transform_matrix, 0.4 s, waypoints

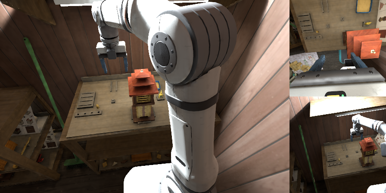R 512 228 383, 0 0 -100, 4 -100 0, 84. Head -6 46. Camera 4 142 722, 69 -7 -72, -10 -100 0
matrix: 0.999 0.037 -0.002 0.512 0.037 -0.999 0.002 0.228 -0.001 -0.002 -1.000 0.383; gripper: 0.084
head: -0.097 0.809

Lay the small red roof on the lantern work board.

matrix: 0.999 0.037 -0.002 0.516 0.037 -0.999 0.002 0.123 -0.002 -0.002 -1.000 0.396; gripper: 0.089
head: -0.097 0.808
